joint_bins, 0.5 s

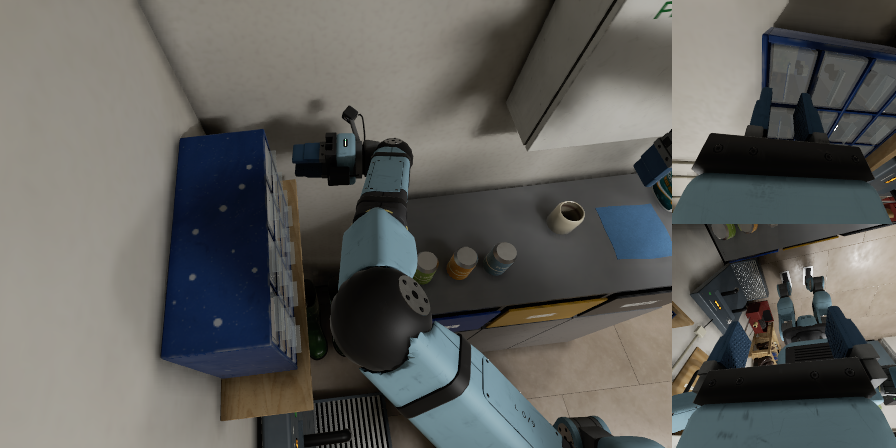R joints 115 5 -82 82 -66 103 -98, 505 82 171, 0 0 -100, 0 -100 0, 94. L joints -55 141 26 83 -137 98 30, 689 624 37, 13 99 -1, -5 -1 -100, 29. Torso joints 531. Camera 243 584 641, 45 -2 -89, -11 -99 -4

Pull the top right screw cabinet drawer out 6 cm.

128 128 128 127 128 128 128 255 122 129 133 120 129 133 133 80 127
